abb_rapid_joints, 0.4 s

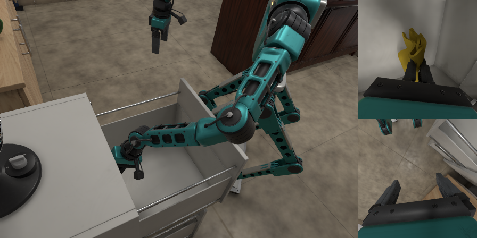R joints 92 0 -101 71 -84 81 -109, 469 63 750, 0 0 -100, 0 100 0, 94. L joints 22 61 -49 68 47 -38 -41, 456 553 516, 40 25 -88, 75 47 47, 13. Torso joints 30. Camera 195 942 1326, 11 -66 -74, -95 -28 11
T_ROB_R: MoveAbsJ [92.0,-0.2,-100.8,71.0,-84.5,80.5,-109.4], vmax, fine, tool0;
T_ROB_R: g_MoveTo 94.0;
T_ROB_L: MoveAbsJ [22.1,60.9,-48.9,67.6,46.9,-37.7,-41.0], vmax, fine, tool0;
T_ROB_L: g_MoveTo 13.3;
Set_torso [30.2];

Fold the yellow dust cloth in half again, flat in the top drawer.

T_ROB_L: MoveAbsJ [22.0,60.9,-48.9,67.6,46.8,-37.6,-40.9], vmax, fine, tool0;
T_ROB_L: g_MoveTo 11.7;
